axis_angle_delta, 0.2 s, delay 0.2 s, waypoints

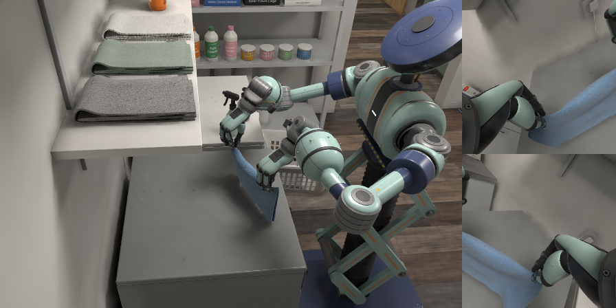R 580 -54 175, 2 0 -100, 92 38 2, 0, tips 15 36 125, 21 50 125, 3 48 125, -12 47 122. L 492 145 167, 1 0 -100, -92 -39 -1, 1, tips 14 -37 125, 21 -54 126, 4 -53 127, -13 -47 122. Camera 721 1072 1036, -9 -78 -62, -99 10 2

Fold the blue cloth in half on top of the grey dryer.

right position: -2.1 0.0 0.9; rotation: -0.15 0.63 0.76 1.3; thumb: 0.4 3.8 -1.9; index: -0.3 -2.1 -1.1; middle: 0.2 -0.9 -0.5; ring: 0.0 0.0 0.0
left position: -2.6 -0.2 0.9; rotation: 0.20 0.70 0.69 1.1; gripper: 0.0; thumb: 0.5 -3.9 -2.0; index: -0.2 2.1 -1.1; middle: 0.1 1.5 -0.8; ring: 0.0 0.0 0.0
